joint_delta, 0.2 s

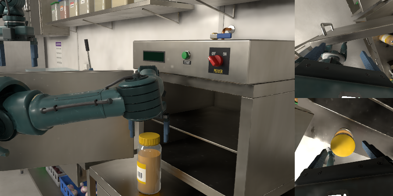R joints 11 100 -7 102 -81 88 -158, 372 -502 1102, 7 -1 -100, -19 -98 0, 110. L joints 125 1 -74 74 -58 112 -96, 349 -52 1340, 0 0 -100, 0 -100 0, 110. Torso joints 467. Camera -478 -643 1405, 97 17 -20, 17 -99 1

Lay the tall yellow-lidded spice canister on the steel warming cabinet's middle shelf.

R452477516498469472504500 L501499501497501502499500 T498
